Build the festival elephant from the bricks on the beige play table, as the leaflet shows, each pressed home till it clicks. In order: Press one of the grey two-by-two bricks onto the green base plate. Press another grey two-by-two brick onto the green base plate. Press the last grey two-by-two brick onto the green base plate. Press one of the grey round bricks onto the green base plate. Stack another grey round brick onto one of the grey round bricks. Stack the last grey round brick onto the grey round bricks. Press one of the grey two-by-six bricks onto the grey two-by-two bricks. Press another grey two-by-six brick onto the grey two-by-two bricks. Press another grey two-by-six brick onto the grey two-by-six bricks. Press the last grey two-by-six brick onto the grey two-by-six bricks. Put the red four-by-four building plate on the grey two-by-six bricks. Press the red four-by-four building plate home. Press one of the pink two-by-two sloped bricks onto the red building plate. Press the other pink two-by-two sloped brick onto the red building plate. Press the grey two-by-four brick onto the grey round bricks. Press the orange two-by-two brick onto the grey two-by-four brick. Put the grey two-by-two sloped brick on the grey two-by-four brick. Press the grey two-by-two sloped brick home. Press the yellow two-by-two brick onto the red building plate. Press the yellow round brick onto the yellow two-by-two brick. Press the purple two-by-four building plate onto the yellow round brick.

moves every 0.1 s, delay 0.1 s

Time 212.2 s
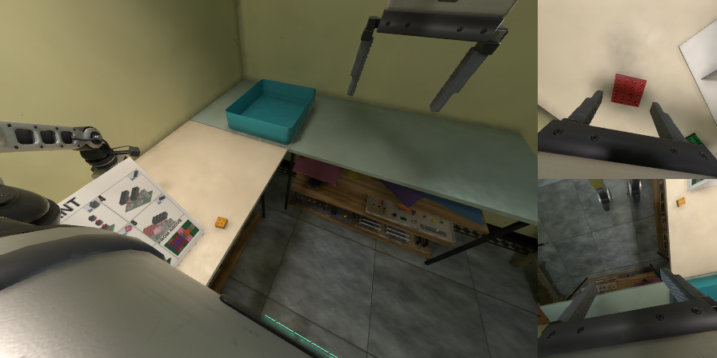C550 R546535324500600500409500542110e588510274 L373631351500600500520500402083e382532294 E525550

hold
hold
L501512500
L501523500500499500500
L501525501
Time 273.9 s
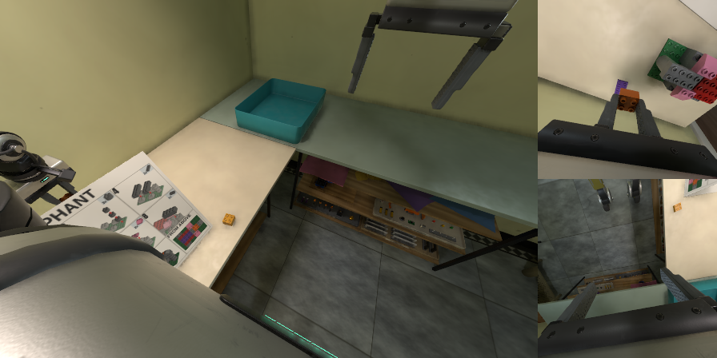C550 R546534324500600500409500542110e588510274 L351611321480598507468501405031e374522256 E525550

L508501450499509499500e508487455
L508501453499507500500e510487460
L507501463500505500500
L504503473
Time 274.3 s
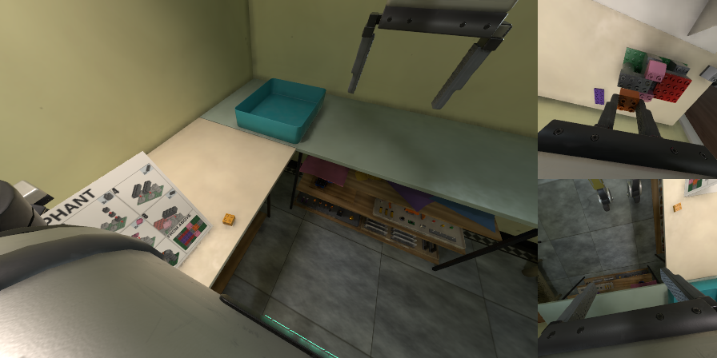C550 R546534324500600500409500542110e588510274 L354611302481598509457500410031e378517239 E525550

L501507486
L499509494
L499506500
hold
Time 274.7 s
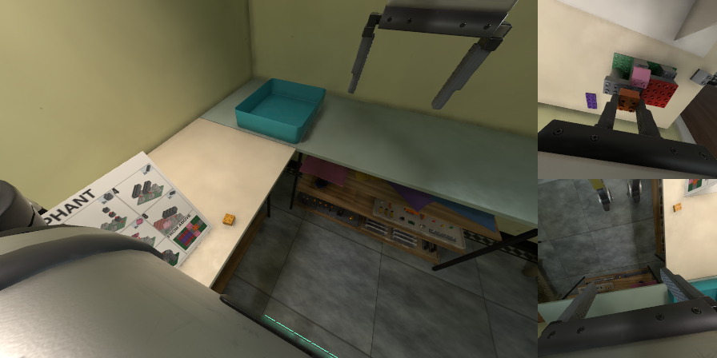C550 R546534324500600500409500542110e588510274 L354614298481598509457500410031e379517237 E525550

L500500500
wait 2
L499504501499500500500
L499507501
L499507501
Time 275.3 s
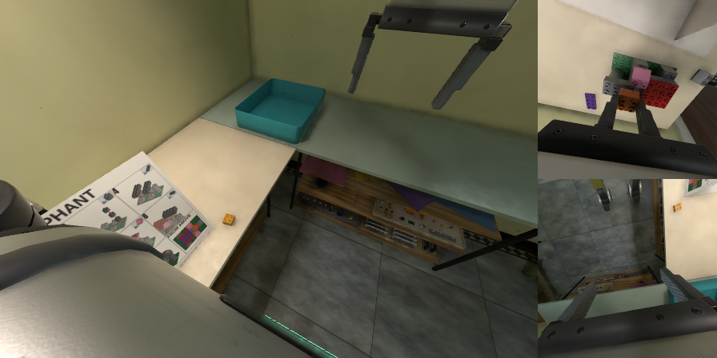C550 R546534324500600500409500542110e588510274 L354615298481598508457500410031e378518238 E525550

L499505500
hold
hold
L500501500
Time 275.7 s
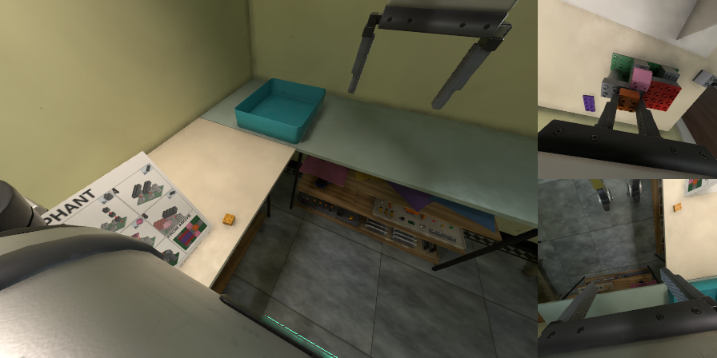C550 R546534324500600500409500542110e588510274 L354617299481598509457500410031e378518239 E525550

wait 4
L501500500
L501499501500501500500
hold
L500500501
L500501500
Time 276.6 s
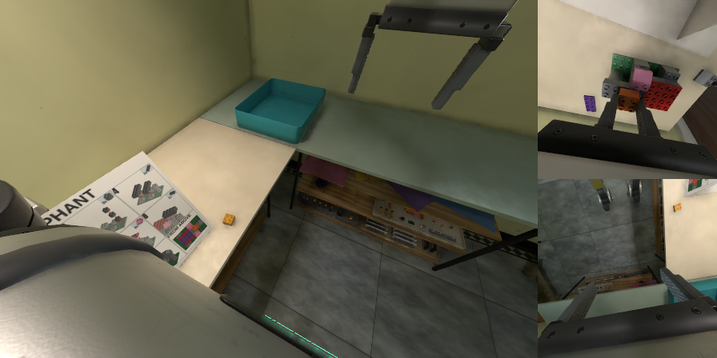C550 R546534324500600500409500542110e588510274 L354617299481598509456500410031e378518239 E525550

hold
hold
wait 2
L499499500501499500500
L499499499
